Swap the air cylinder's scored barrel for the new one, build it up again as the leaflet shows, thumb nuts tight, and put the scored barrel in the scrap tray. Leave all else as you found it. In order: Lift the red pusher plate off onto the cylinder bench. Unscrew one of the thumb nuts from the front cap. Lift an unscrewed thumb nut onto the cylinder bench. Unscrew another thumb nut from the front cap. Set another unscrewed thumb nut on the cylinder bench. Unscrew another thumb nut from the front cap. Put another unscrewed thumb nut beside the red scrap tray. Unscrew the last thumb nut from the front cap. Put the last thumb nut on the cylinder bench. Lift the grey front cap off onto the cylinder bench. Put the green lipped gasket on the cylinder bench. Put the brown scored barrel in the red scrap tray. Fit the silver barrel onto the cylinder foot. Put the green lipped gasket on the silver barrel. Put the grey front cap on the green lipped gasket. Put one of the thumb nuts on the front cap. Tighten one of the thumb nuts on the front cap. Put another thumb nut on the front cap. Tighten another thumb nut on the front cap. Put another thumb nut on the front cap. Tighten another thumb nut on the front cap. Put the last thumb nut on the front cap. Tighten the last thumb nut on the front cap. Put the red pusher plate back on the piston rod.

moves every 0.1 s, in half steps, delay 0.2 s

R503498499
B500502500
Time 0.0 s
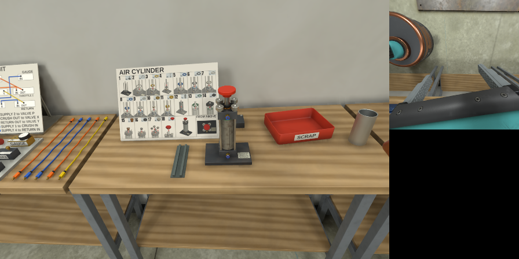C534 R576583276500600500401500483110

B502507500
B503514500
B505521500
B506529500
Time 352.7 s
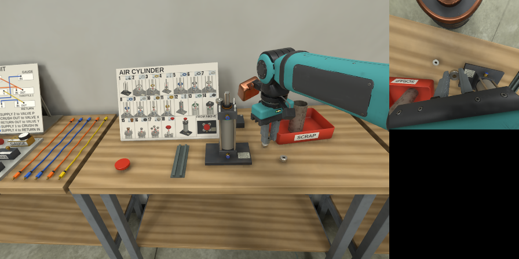C534 R548606387500600500410500456022

R490430501500450500500
R489430503498450499500
R488430505498450499500
R485432505500450500500
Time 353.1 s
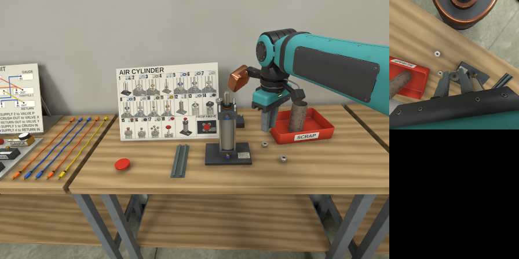C534 R546595388500600500426500433022

R483432506500450500500
R480432507500450500500
R477434507500452500500
R473436510499452502500
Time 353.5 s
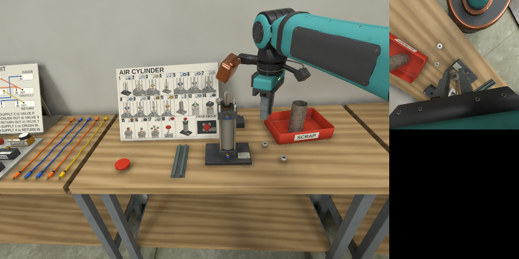C534 R544584389500600500448500415022

R468440511499452502500
R461444514500450500500
R458448517500450500500
R455456517500452500500
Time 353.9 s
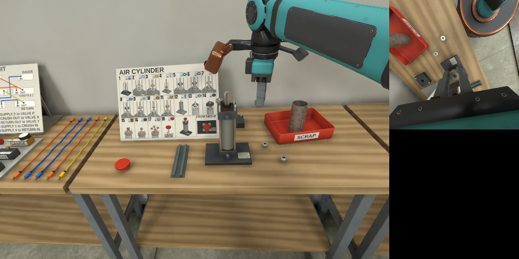C534 R539575391500600500473500404022

R452466518500454500500
R449478519500456500500
R449486519500458500500
R455496517499464502500
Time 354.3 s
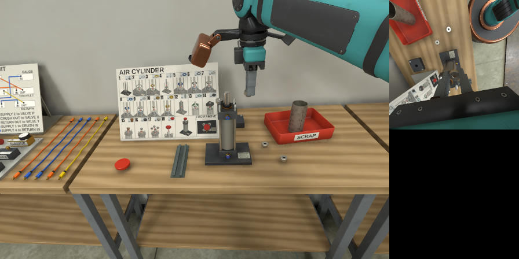C534 R531569394500600500499500400022

R464500514499472502500
R478502506499482502500
R489500503
hold
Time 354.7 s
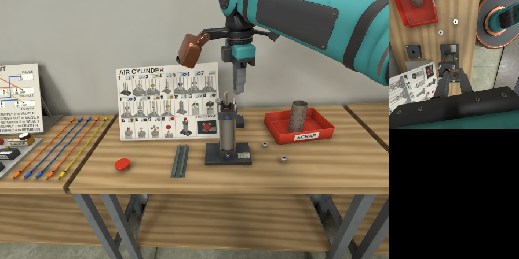C534 R525569397500600500517500401022

hold
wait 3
R504516498
R505534499
R505546499
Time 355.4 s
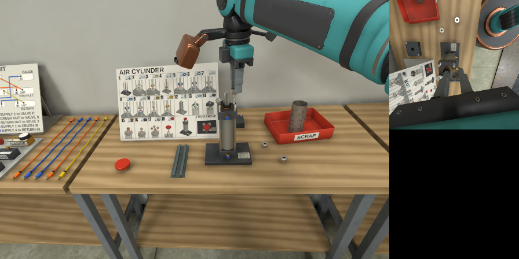C534 R524569397500600499518499402022

R503546499
R501538498503500499500
R501532498
R501528498
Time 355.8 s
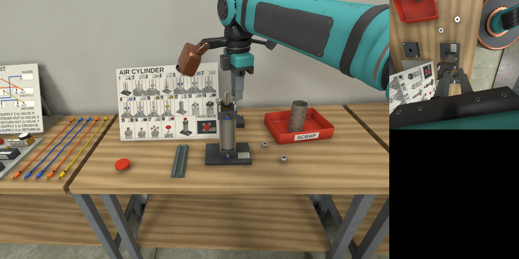C534 R525576398500600499518499402022

R501526498
hold
hold
R501500498500500500500
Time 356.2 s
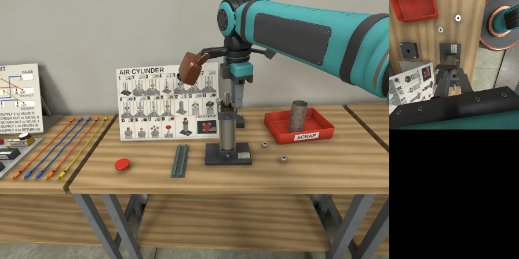C534 R525581398500600500518500402022

hold
hold
hold
R502500497500524500504
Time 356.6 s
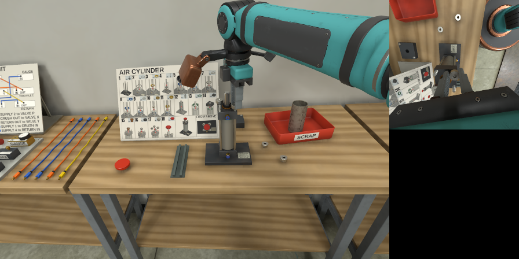C534 R524581398500600500518500402022

R502500497500546500500
R503500495500566500500
R501500494500572500500
R501500494500574500500
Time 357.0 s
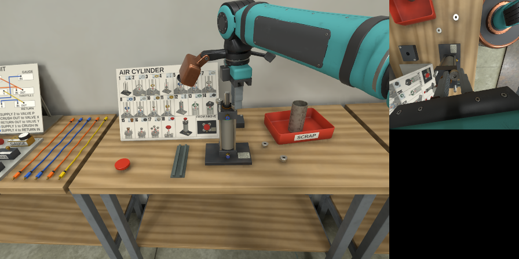C534 R524581397500600500504500400022

R501500494500574500500
R501500494500576500500
R501500494500576500500
R500500496500576500500
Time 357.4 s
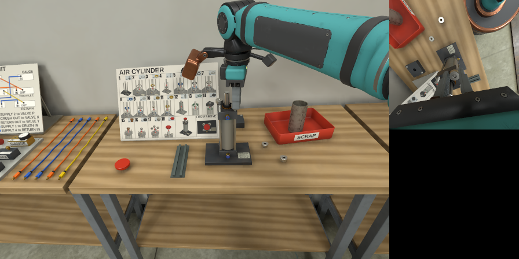C534 R524581397500600500464500407022

R499500495500574500500
R499500495500574500500
R499500495500576500500
R499500495500576500500
